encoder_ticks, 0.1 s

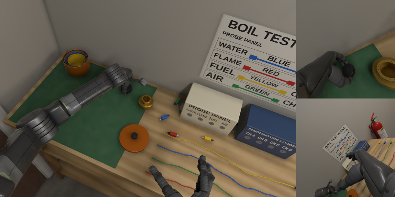R joints 42 3 -41 137 0 -90 113, 414 59 358, 43 89 -18, 90 -44 -3, 96, tips 15 -12 123, 21 106 124, 4 106 125, -13 107 122, -28 104 102. L joints 46 42 -28 61 24 -68 43, 595 518 19, 0 1 -100, -75 -66 0, 43, tips 15 -17 124, 24 -75 126, 6 -75 125, -10 -40 65, -21 -39 59. Torso joints 329. Base. Camera 218 -16 887, 40 40 -82, 78 -62 7
2529,2082,1581,3611,2045,1025,3335,96,15,-12,123,21,106,124,4,106,125,-13,107,122,-28,104,102,2574,2529,1734,2748,2320,1273,2540,43,15,-17,124,24,-75,126,6,-75,125,-10,-40,65,-21,-39,59,329,0,0,2048

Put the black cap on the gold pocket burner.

2529,2082,1581,3611,2045,1025,3335,96,15,-12,123,21,106,124,4,106,125,-13,107,122,-28,104,102,2573,2529,1734,2747,2320,1273,2540,26,19,-57,111,22,-56,121,5,-57,119,-10,-40,63,-21,-39,57,329,0,0,2048
